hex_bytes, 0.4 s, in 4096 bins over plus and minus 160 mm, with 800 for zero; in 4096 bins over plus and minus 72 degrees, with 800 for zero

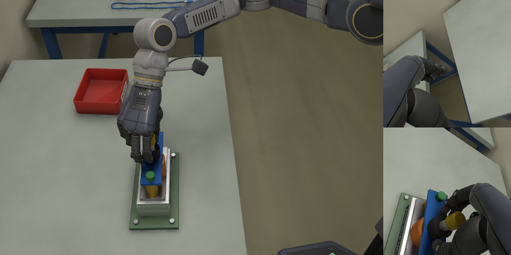R -93 610 540, 0 100 0, -29 0 -96, 39, tips 15 19 124, 24 74 125, 6 74 125, -10 40 66, -21 39 60. L 115 484 78, 0 100 0, 98 0 18, 96, tips 15 12 123, 21 -106 124, 4 -106 125, -13 -107 122, -28 -104 102. Base. Camera 760, -1 71 70, 100 1 0

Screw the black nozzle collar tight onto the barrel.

7FF8028097FE7FC2B9A618008407FF7F37CD8008017CE804800800800800800800800800800800800800000800800800800800800800800800800800800800800800800800800
